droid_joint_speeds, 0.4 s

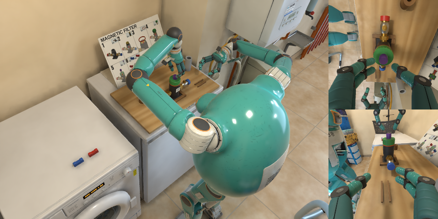R joints 24 70 -20 88 142 -77 0, 405 -282 118, 1 94 -34, 100 -1 0, 54, tips 0 -36 146, 12 35 147, -12 35 147. L joints 99 26 -65 83 -85 91 77, 439 -72 196, 0 -14 -99, 100 -1 0, 35, tips 0 27 145, 12 -25 147, -12 -25 146. Torso joints 485. Base. Camera -291 711 1116, 47 -46 -75, -66 -75 4

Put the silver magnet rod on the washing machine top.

[0.00, 0.00, 0.00, 0.00, 0.00, 0.00, 0.00, 0.56, 0.000, 0.000, 0.000, 0.000, 0.000, 0.000, 0.000, 0.000, 0.000, -0.08, -0.02, -0.06, 0.02, -0.07, -0.08, 0.00, 0.72, 0.000, 0.000, 0.000, 0.000, 0.000, 0.000, 0.000, 0.000, 0.000, 0.000, 0.000, 0.000, 0.000]
